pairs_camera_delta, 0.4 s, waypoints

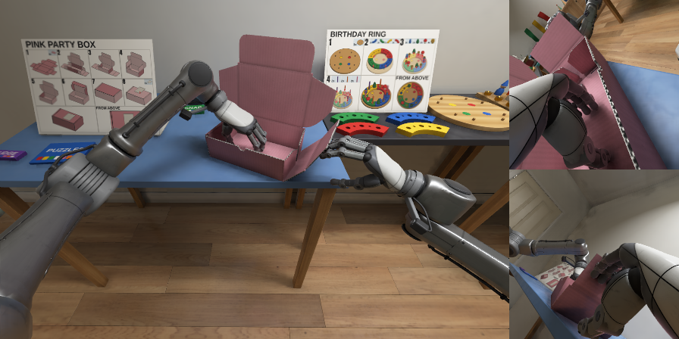R 185 -1 521, -79 7 61, -40 -81 -43, 69, tips 12 9 134, 25 95 135, 7 93 135, -11 93 131. L -32 -64 659, 11 62 78, -93 -21 30, 65, tips 12 -9 133, 24 -91 135, 6 -92 135, -11 -93 132. Base. Head 0 41. Camera 1207, 0 -75 -66

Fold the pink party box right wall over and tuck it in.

R: position x=-14 y=-19 z=-5 rotation rx=-2.2 ry=+2.9 rz=-3.8 grip=-11 thumb thumb_x=+1 thumb_y=+9 thumb_z=+0 index index_x=+0 index_y=-8 index_z=+0 middle middle_x=+0 middle_y=-4 middle_z=+0 ring ring_x=+0 ring_y=-4 ring_z=+0 | L: position x=+0 y=+6 z=+5 rotation rx=-0.5 ry=+0.2 rz=-0.3 grip=-1 thumb thumb_x=+0 thumb_y=-1 thumb_z=+0 index index_x=+0 index_y=-1 index_z=+0 middle middle_x=+0 middle_y=+0 middle_z=+0 ring ring_x=+0 ring_y=+0 ring_z=+0 | base forward=+0 left=+0 turn_left=+0.0
